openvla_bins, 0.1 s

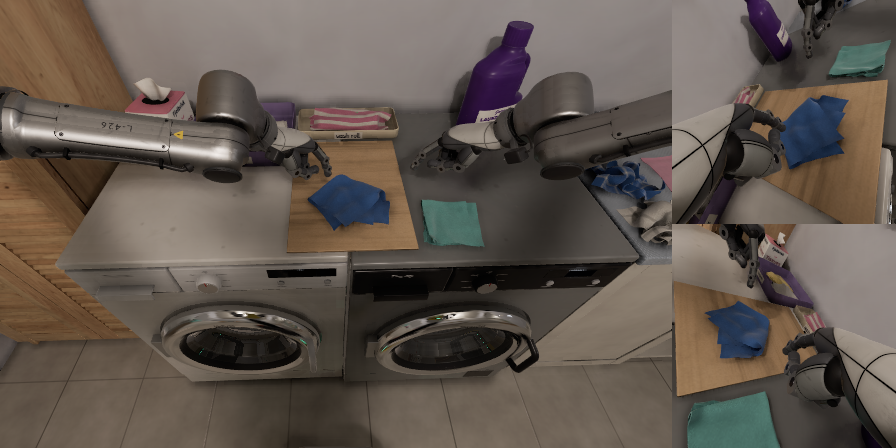R 227 -91 666, -4 63 78, -72 -56 42, 0, tips 28 88 102, 31 120 130, 6 42 77, -11 40 69. L -73 -77 653, -2 67 74, -65 55 -52, 0, tips 27 -85 102, 31 -119 131, 6 -44 70, -11 -40 63. Base. Head 0 49. Camera 551, 0 -66 -76

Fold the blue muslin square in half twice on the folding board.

128 128 128 128 128 128 0 128 127 129 128 128 128 128 128 128 128 129 125 128 128 128 128 128 128 0 128 128 128 128 128 128 128 128 128 128 128 128 128 128 128 128 128
